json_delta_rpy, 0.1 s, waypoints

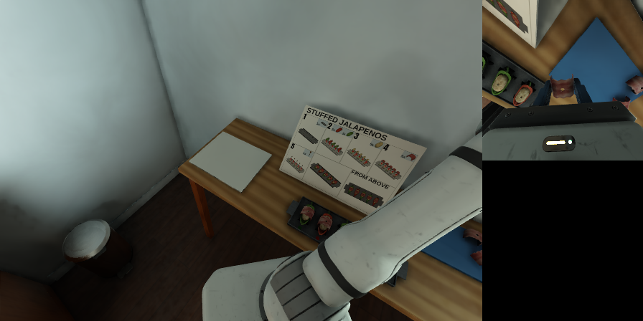R 208 -492 913, 0 -1 -100, 3 -100 1, 43. Base. Head -9 48. Camera 0 138 1568, 65 -11 -75, -16 -99 0

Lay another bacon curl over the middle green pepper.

{"arm": {"position": {"x": 5.1, "y": 94.9, "z": -1.3}, "rotation": {"roll": 0.6, "pitch": 0.2, "yaw": -18.7}, "grip": 0.35}, "base": {"forward": -0.2, "left": 0.0, "turn_left": 0.0}}
